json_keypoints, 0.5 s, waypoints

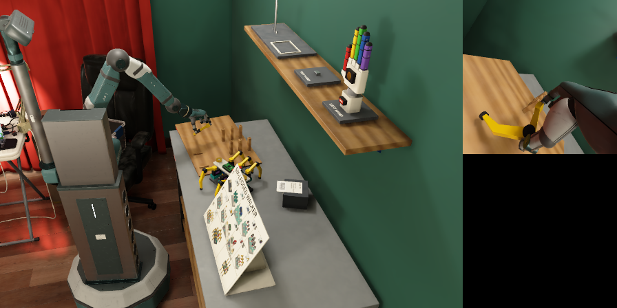R 287 -511 128, 1 -26 -97, 49 -84 23, 51, tips 16 2 125, 14 91 126, 7 45 63. Base. Camera -1552 -529 1258, 81 -6 -58, -7 -100 0
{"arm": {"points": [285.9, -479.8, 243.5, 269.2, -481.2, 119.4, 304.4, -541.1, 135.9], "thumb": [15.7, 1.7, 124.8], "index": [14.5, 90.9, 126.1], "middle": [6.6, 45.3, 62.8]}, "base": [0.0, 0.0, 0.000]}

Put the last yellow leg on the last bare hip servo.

{"arm": {"points": [298.3, -459.4, 249.5, 261.2, -485.9, 135.0, 301.2, -523.6, 144.3], "thumb": [15.9, 18.7, 124.8], "index": [16.3, 74.8, 126.6], "middle": [6.6, 44.3, 63.6]}, "base": [-0.1, 0.0, 0.000]}
